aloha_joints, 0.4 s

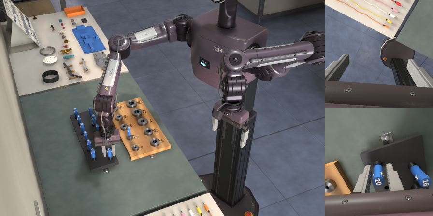R joints 84 29 -112 67 -64 4 75, 564 -212 37, 0 0 -100, 82 -57 0, 28. L joints 162 47 -147 108 -84 41 130, 428 323 400, 0 0 -100, 0 -100 0, 110. Torso joints 878. Base. Camera 1320 921 1350, -55 -56 -62, -71 70 -1
[2.832, 0.826, -2.561, 1.885, -1.467, 0.711, 2.261, 1.00, 1.462, 0.502, -1.957, 1.171, -1.124, 0.073, 1.315, 0.25, 0.878, 0.000, 0.000, 0.000]

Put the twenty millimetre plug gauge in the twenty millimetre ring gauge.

[2.832, 0.826, -2.561, 1.885, -1.467, 0.711, 2.261, 1.00, 1.470, 0.507, -1.953, 1.183, -1.135, 0.073, 1.320, 0.00, 0.879, 0.000, 0.000, 0.000]
